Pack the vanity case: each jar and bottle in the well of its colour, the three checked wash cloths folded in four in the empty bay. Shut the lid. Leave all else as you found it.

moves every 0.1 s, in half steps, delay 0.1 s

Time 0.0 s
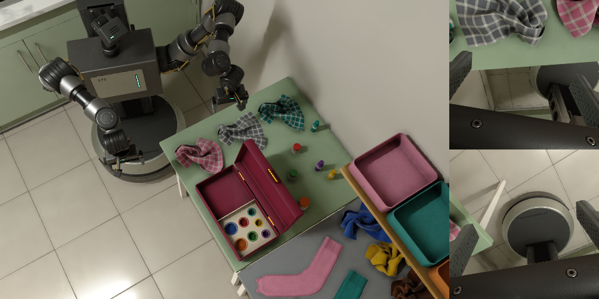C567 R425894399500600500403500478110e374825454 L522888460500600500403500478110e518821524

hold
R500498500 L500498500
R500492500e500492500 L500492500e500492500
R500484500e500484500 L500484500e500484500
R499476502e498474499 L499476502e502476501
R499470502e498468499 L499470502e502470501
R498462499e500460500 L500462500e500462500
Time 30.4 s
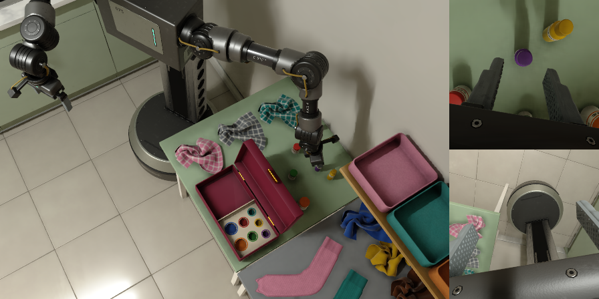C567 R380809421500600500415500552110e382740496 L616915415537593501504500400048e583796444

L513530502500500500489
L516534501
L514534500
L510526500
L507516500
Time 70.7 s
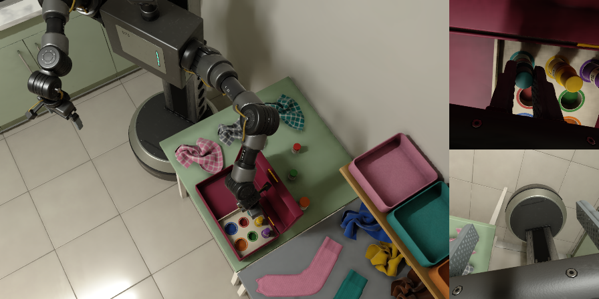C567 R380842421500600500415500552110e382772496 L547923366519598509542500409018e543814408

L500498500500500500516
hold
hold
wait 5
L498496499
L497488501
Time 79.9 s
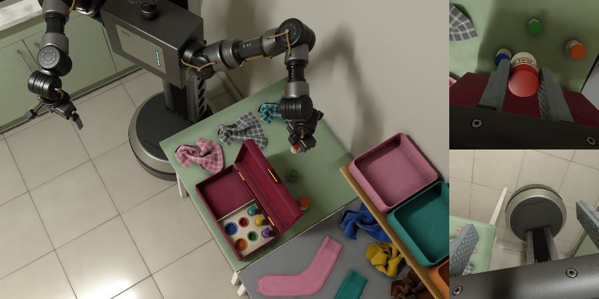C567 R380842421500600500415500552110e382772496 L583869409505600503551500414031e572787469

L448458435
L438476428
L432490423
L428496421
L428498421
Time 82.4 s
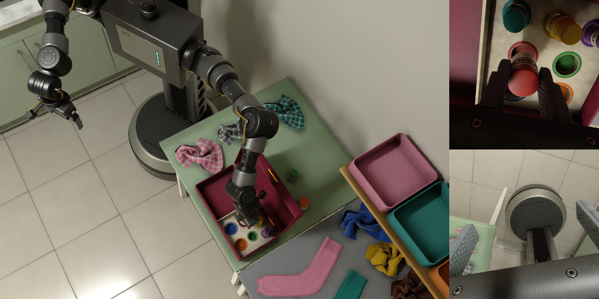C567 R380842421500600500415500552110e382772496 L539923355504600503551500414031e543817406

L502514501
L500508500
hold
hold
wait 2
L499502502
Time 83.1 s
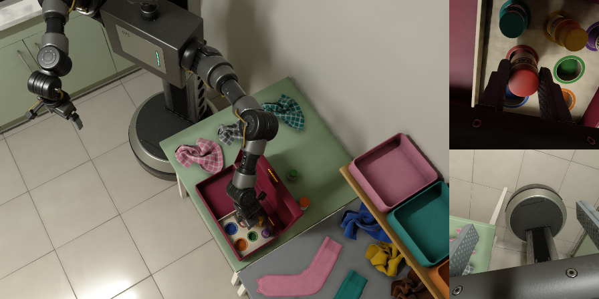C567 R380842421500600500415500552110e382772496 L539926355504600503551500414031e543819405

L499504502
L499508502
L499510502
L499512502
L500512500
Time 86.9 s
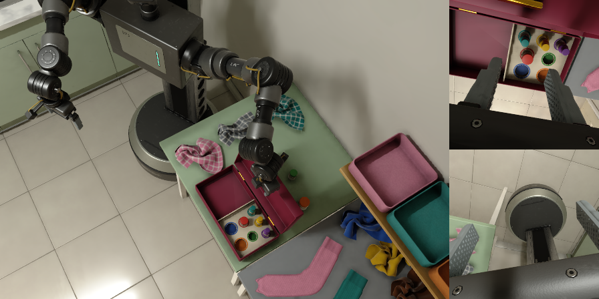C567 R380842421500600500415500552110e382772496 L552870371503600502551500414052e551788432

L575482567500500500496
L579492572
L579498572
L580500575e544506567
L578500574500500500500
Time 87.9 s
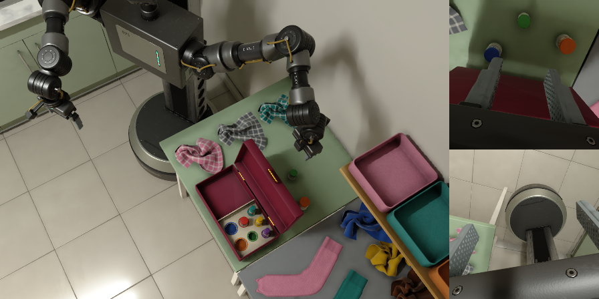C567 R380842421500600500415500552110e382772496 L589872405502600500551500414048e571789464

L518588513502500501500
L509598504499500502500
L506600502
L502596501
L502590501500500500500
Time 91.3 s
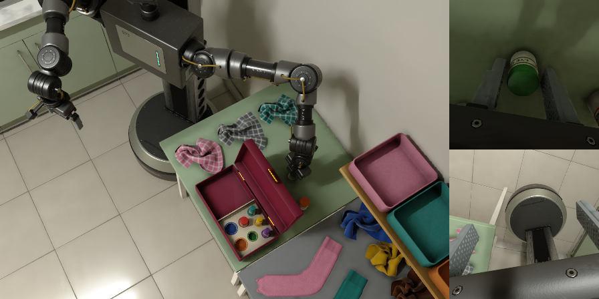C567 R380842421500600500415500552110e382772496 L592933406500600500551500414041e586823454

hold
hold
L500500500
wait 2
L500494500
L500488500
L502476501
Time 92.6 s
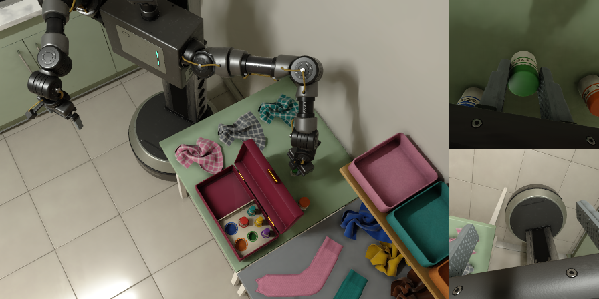C567 R380842421500600500415500552110e382772496 L592920406500600500551500414031e586817458

L497402498
L495398497
L495394497
L495394497
L493392495
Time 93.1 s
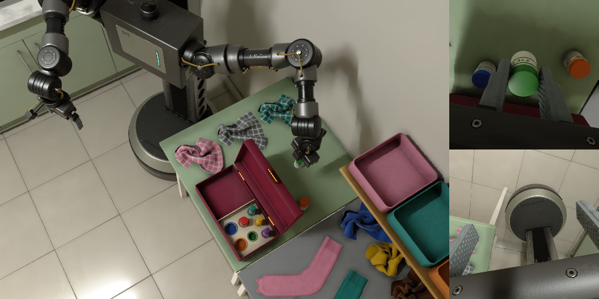C567 R380842421500600500415500552110e382772496 L591894406500600500550500414031e582804463

L495390494
L491396492e464450499
L486404488
L474422477
L464438465e453456470
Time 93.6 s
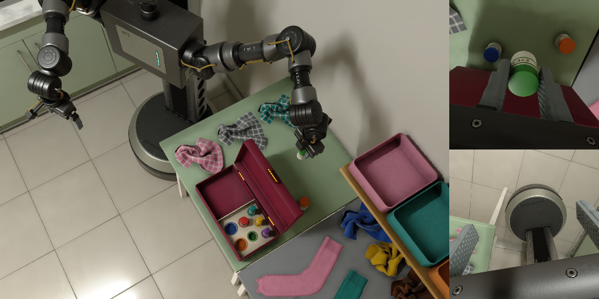C567 R380842421500600500415500552110e382772496 L589868403500600500551500414031e572790464

L448462449e454464458
L437478437e457478450
L427492430e466492444
L423496425e466500440
L422498424
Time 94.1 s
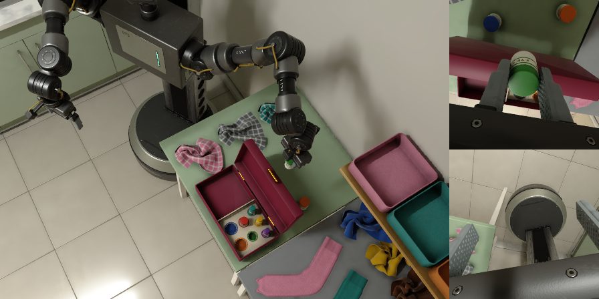C567 R380842421500600500415500552110e382772496 L575861391500600501551500414031e561783453

L422502424
L427506427e462512435
L434514427e464518433
L445530428
L454544429
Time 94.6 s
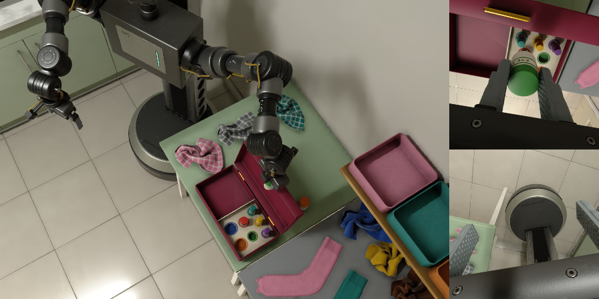C567 R380842421500600500415500552110e382772496 L554863369500600501550500414031e550784435

L466560430
L475572431
L481580433
L486584436
L488586443
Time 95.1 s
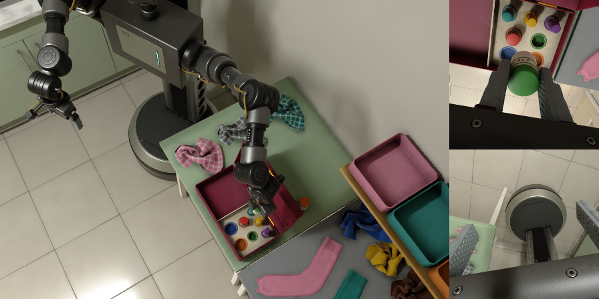C567 R380842421500600500415500552110e382772496 L547878353500600501551501414031e541795417

L493586451
L496588463
L501588474
L505588486
L509584494
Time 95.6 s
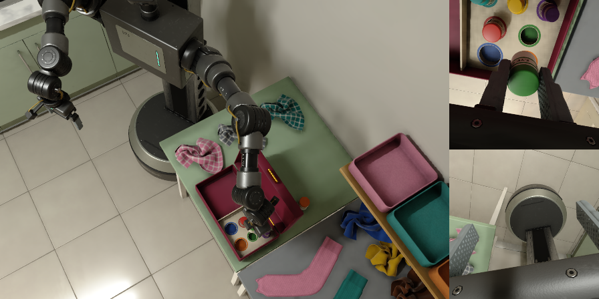C567 R380842421500600500415500552110e382772496 L545903341500600501551501414031e536812405

L510576500
L508568498
L507556500
L504544501
L503530499
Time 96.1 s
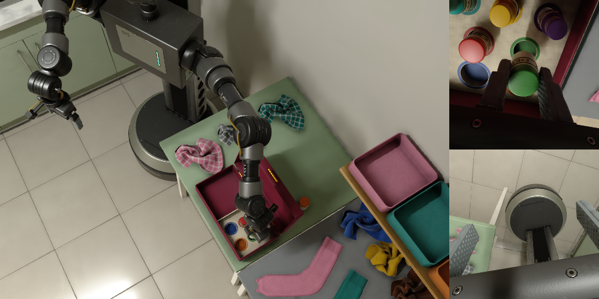C567 R380842421500600500415500552110e382772496 L546920341500600501551500414031e537823402

L502520501
L502512501
L502508501
L500504500
hold
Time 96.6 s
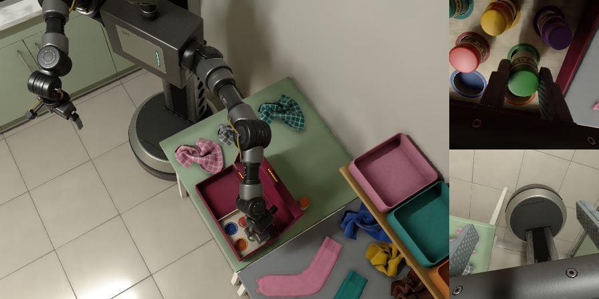C567 R380842421500600500415500552110e382772496 L547926341500600500550500414031e538827401

hold
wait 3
L501498503
hold
hold
hold
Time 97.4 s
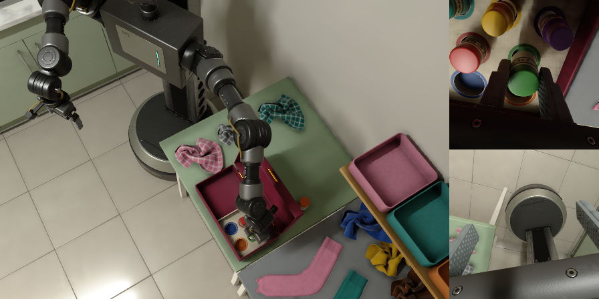C567 R380842421500600500415500552110e382772496 L547926341500600500550500414031e538827401

L498502499
L498504499
L498508499
L500510500
L500512500
L500512500
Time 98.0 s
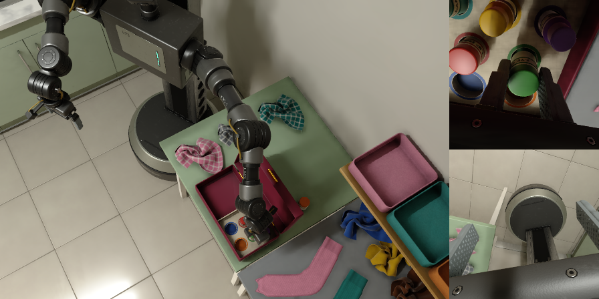C567 R380842421500600500415500552110e382772496 L547927341500600500551500414031e538828400

L500512500
L500512500
L499510502
L499508502
hold
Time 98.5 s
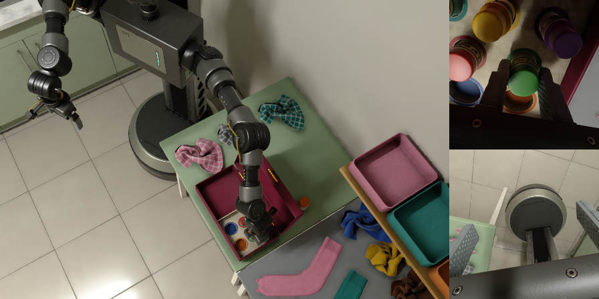C567 R380842421500600500415500552110e382772496 L547931341500600500551500414031e537830400

hold
hold
L500498500500500500514
hold
hold
hold
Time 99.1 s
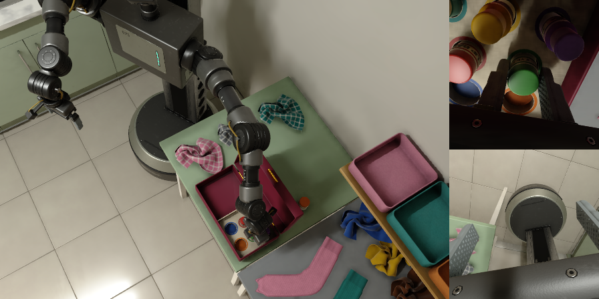C567 R380842421500600500415500552110e382772496 L547931341500600500551500414033e537831400

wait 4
L500496500
L500488500
L500478500
L499468502
L496458502500498500500
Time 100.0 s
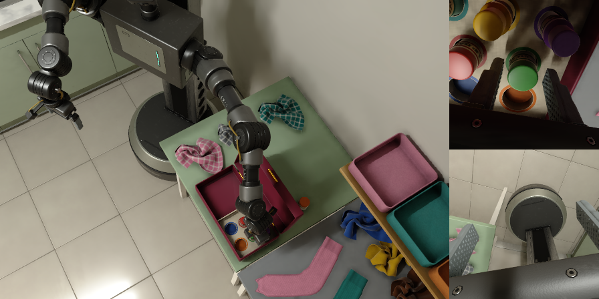C567 R380842421500600500415500552110e382772496 L547929341500600500550500414045e537829400

L495448504500494500504
L491438503500488500500
L487434505500482500503e501460513
L480428508500474500500e503462514
L476426510501468498500
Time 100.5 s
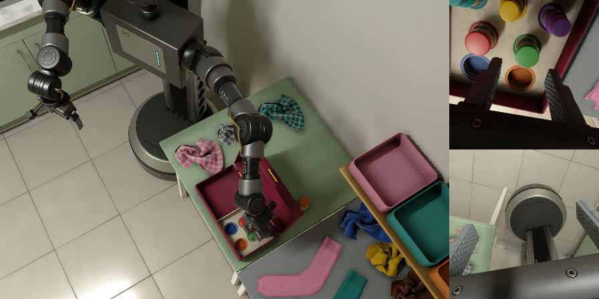C567 R380842421500600500415500552110e382772496 L546917341500600500555500417049e538820403

L475424512501462498500
L475426512503462499503
L478432514503462499500
L483438515503462499504
L489444516503462499500
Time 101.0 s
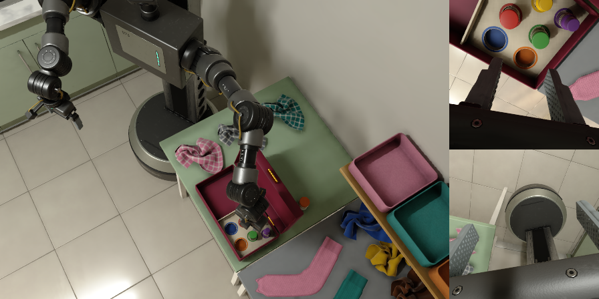C567 R380842421500600500415500552110e382772496 L539896344501600500580500440049e537809407

L494450520504462498500
L495454521504462498500
L497454522504462498503
L497456522506462499500
L497456522506462499500
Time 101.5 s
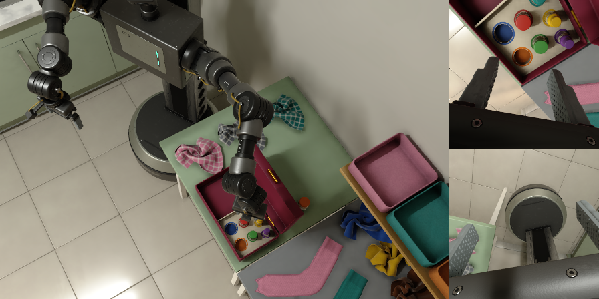C567 R380842421500600500415500552110e382772496 L537884349501600503595500468055e537802411

L500456522506462499500e486470512
L500454522506460499500e485464519
L500458524504462501500e490466518
L503462527504462501506e496472519
L511472530504462501500e505476521
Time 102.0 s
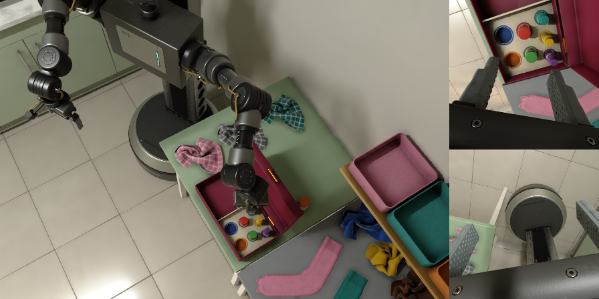C567 R380842421500600500415500552110e382772496 L537873354500600507600500502055e535795414

L519478533504462501500e513480524
L524486539504462501497e524482529
L529490542504462501500e532484532
L531494543506462502500
L532494542505462503500
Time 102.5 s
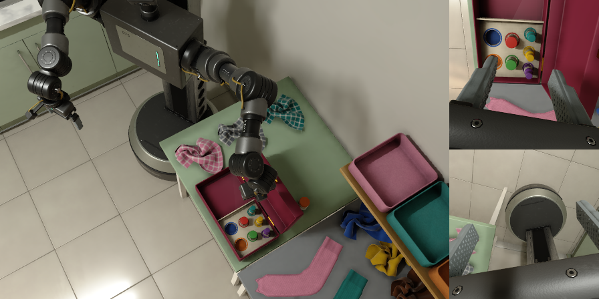C567 R380842421500600500415500552110e382772496 L542867363496599510592500539058e540789422

L533496540503462502500e538494536
L533496540503462502500e533488540
L531496543503462502500e531486539
L531494543503462502500e535490541
L532494542503460502500e535494541
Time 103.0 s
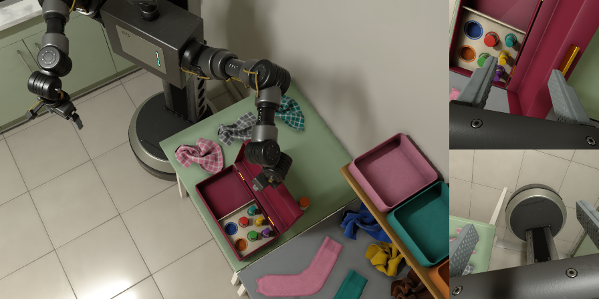C567 R380842421500600500415500552110e382772496 L550866374490599511574500568058e550788431

L533494540503462502500e536500540
L533496540503462502500e535500541
L533496540502462504500e532498544
L530496541502462504500e534502546
L530498541502462504500e535502548
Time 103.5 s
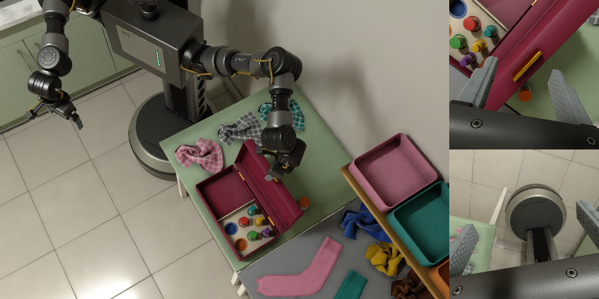C567 R380842421500600500415500552110e382772496 L559865384484598508546500589058e559787443

L528506541502462504500e533504550
L526512540502462504500
L524516539502462504500
L524520539502462504500e543524554
L523524540501462503500e537520560
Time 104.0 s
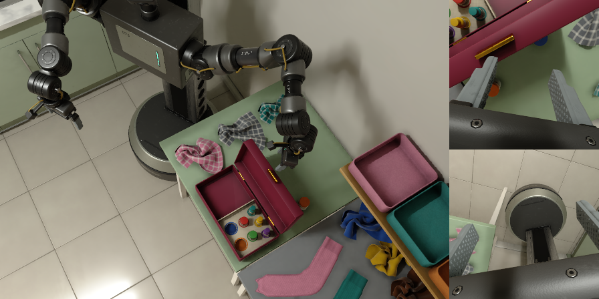C567 R380842421500600500415500552110e382772496 L566866394478597503513500599058e570790456

L521526539499462504500e534522560
L521526539499462504500
L523526538499462504500
L523528538499462504500
L521528536499462504500
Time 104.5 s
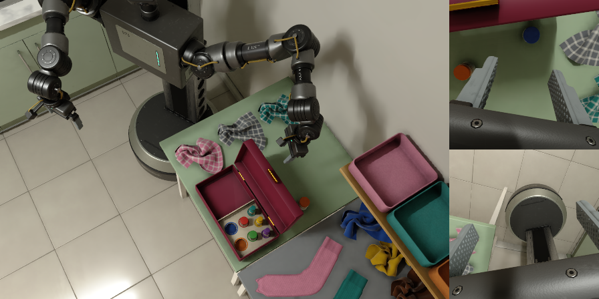C567 R380842421500600500415500552110e382772496 L572872403475597495482500598058e579797471

L514534532501468503500
L508542527499472502500
L496552519499478502500
L488564511499484502500
L479574502
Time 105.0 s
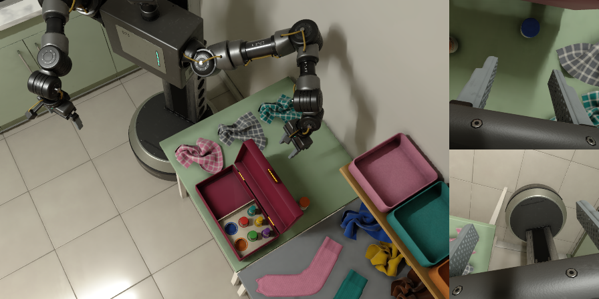C567 R380842421500600500415500552110e382772496 L575883412474596486453500588058e586807484

L473580496
L470582494
L470578494
L473570493
L477564491
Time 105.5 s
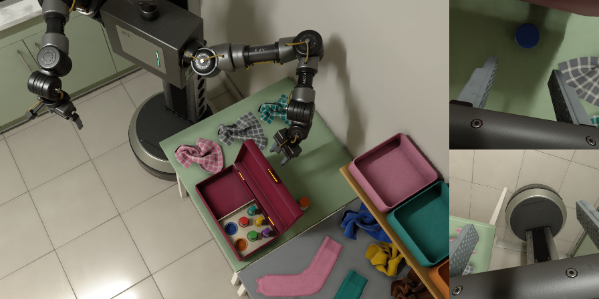C567 R380842421500600500415500552110e382772496 L570902411474595485450500587058e590819482

L481558492
L481552492
L486542493
L489534495
L493522495
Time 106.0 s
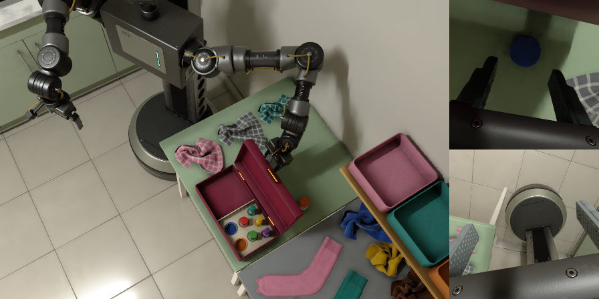C567 R380842421500600500415500552110e382772496 L564918409474595485450500587058e592826475

L495514497
hold
hold
hold
L497504501
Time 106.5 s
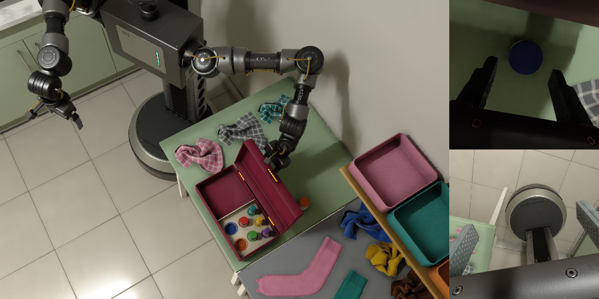C567 R380842421500600500415500552110e382772496 L563922408474595485450500587058e592827474

L496512499500500500503
L491522496
L489530492
L486534493500500500495
L489532495
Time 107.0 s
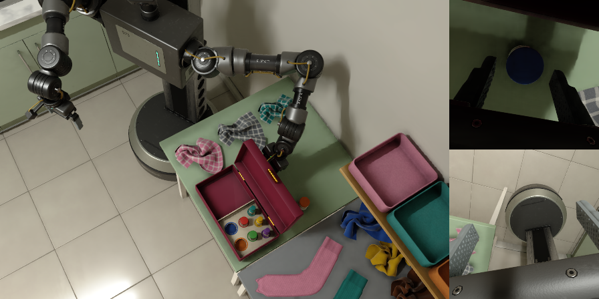C567 R380842421500600500415500552110e382772496 L561927407474595485450500587061e592829471

L491526496
L494516498
L496508499
hold
hold
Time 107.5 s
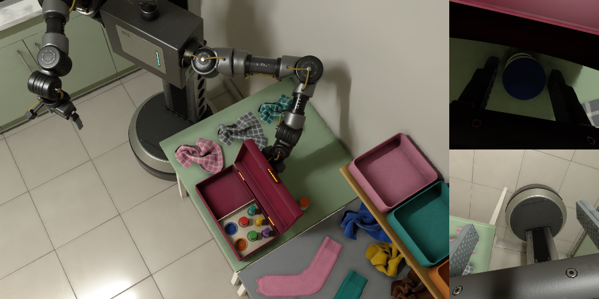C567 R380842421500600500415500552110e382772496 L559932407474595485450500587056e592832468

hold
L500498500500500500460
L500498500500500500460
L500500500500500500460
L500500500500500500460
L500500500500500500460
hold
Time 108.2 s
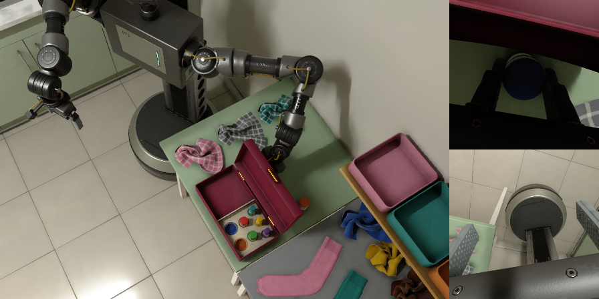C567 R380842421500600500415500552110e382772496 L559932407474595485450500587041e592832467

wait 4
L502494501
L503488502
L505478503e503498517
L505468503
L508456506
L511448508
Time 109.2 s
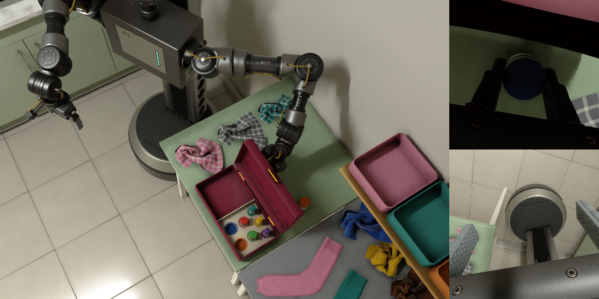C567 R380842421500600500415500552110e382772496 L560928407474595485450500587041e592831470

L513444506
L513442506
L514440505
L517442504
L517442504
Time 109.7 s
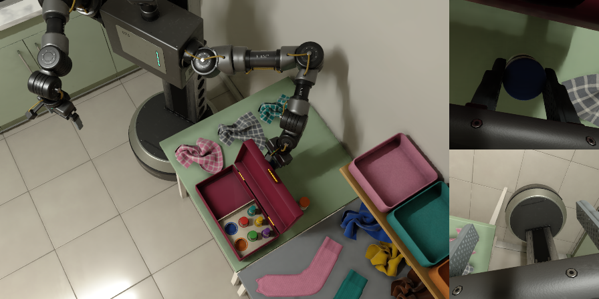C567 R380842421500600500415500552110e382772496 L563915408474595485450500587041e592824476

L515442503
L515442503
L515442503e494478513
L515438503
L514434497
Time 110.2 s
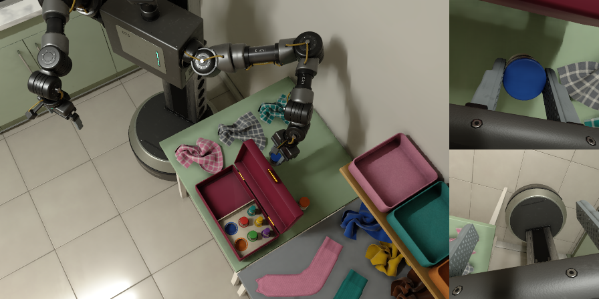C567 R380842421500600500415500552110e382772496 L568898409474596485450500587041e590817481

L510428490
L509420484
L506412477
L503408471e464430475
L497408462e457426468
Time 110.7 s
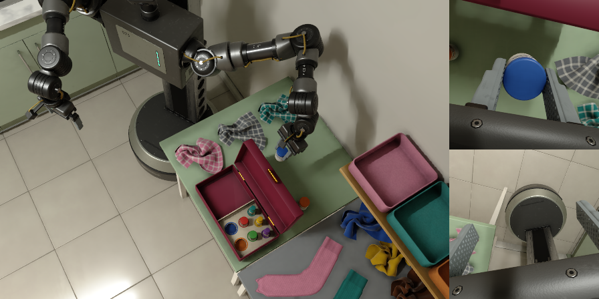C567 R380842421500600500415500552110e382772496 L571879406474595485450500587041e586808480

L488420458e461440461
L475436448
L466454440
L451474430
L440488425
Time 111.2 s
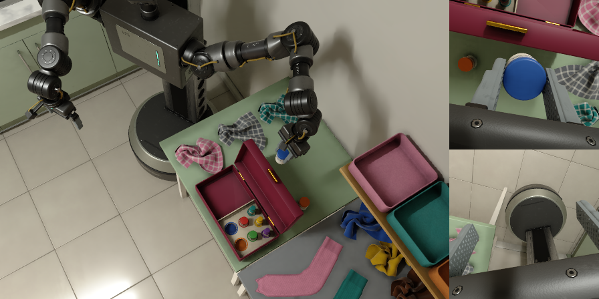C567 R380842421500600500415500552110e382772496 L566860394474596485450500587041e576793469

L433498422
L431504420
L433514424
L437526429
L440542436
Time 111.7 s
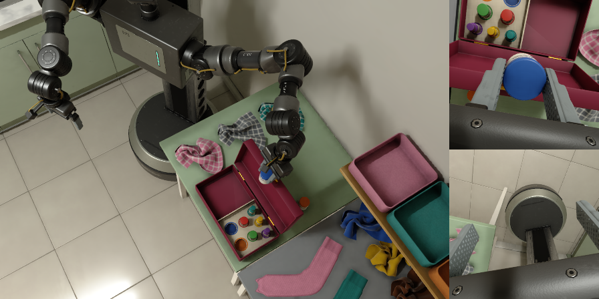C567 R380842421500600500415500552110e382772496 L550860375475596486450499587041e569793449

L442556443
L443568448
L447572451
L447578451
L448576452
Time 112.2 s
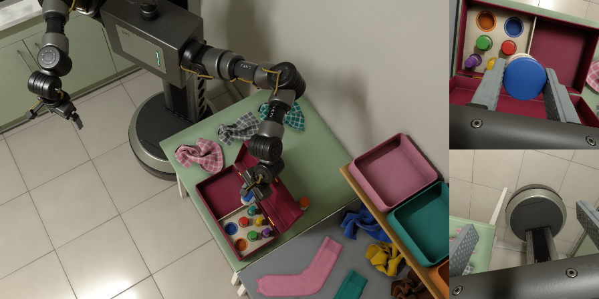C567 R380842421500600500415500552110e382772496 L535875360474596486450499587041e564800433

L455580459
L464580465
L478584475
L488586482
L500586490
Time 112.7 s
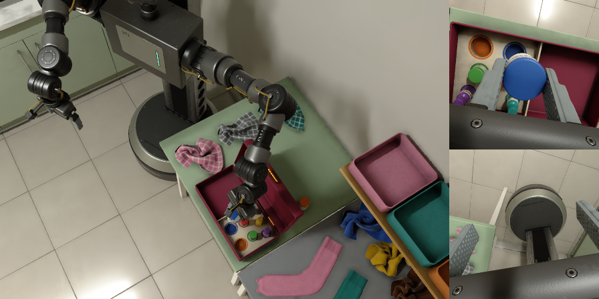C567 R380842421500600500415500552110e382772496 L524896350474596486450499587041e557810420

L505582496
L507576500
L507566500
L507552500
L504542501
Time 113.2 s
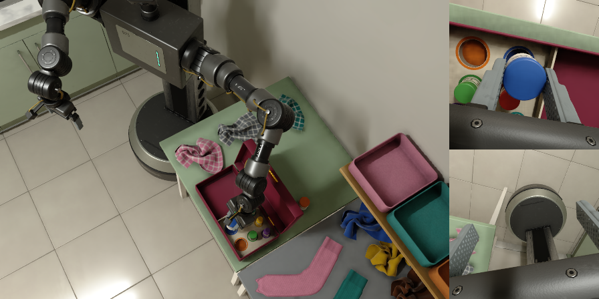C567 R380842421500600500415500552110e382772496 L525916348474596486450500587041e557821415

L502528501
L502520501
L502512501
L500508500
hold
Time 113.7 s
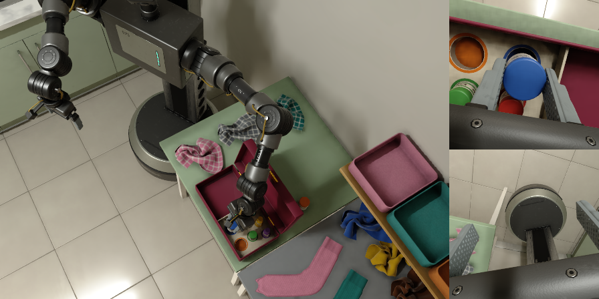C567 R380842421500600500415500552110e382772496 L526924349474595485450500587041e557825413

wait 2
L499500502
L497500501
L497502498
L497506498
L498508499
